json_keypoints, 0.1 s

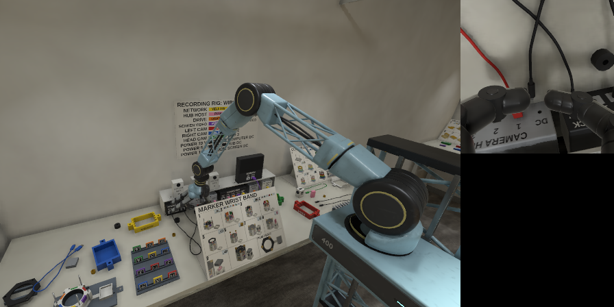R 302 -761 866, 8 -18 -98, 96 -23 13, 14, tips 0 -20 158, 30 125 157, 0 17 160, -30 125 157. Base. Camera 649 215 1636, -45 -80 -39, -88 47 5
{"arm": {"points": [292.3, -738.5, 984.0, 286.0, -756.6, 864.4, 318.5, -764.5, 868.6], "thumb": [0.0, -19.5, 157.7], "index": [30.3, 125.0, 156.5], "middle": [0.0, 17.5, 160.1], "ring": [-30.3, 124.9, 156.8]}, "base": [0.0, 0.0, 0.000]}

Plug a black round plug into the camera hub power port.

{"arm": {"points": [288.9, -723.1, 954.8, 287.2, -742.0, 835.1, 319.8, -749.9, 840.7], "thumb": [0.0, -19.6, 157.7], "index": [30.3, 124.7, 156.8], "middle": [0.0, 17.4, 160.0], "ring": [-30.3, 124.2, 157.4]}, "base": [0.1, 0.0, 0.000]}
